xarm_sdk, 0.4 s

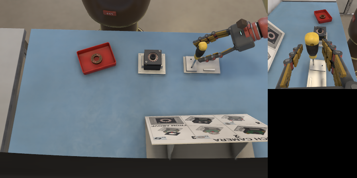R 421 406 165, 20 -81 -56, -97 -24 1, 56. Base. Camera 934 203 1029, -35 -3 -94, -13 99 1
arm.set_servo_cartesian([420.6, 405.9, 165.3, 179.4, -56.2, -75.4])
arm.set_gripper_position(363)
base.move(0.0, 0.0, 0.0)

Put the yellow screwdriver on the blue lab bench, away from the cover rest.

arm.set_servo_cartesian([418.6, 407.5, 164.8, 178.9, -79.8, -74.9])
base.move(-0.1, 0.0, 0.0)
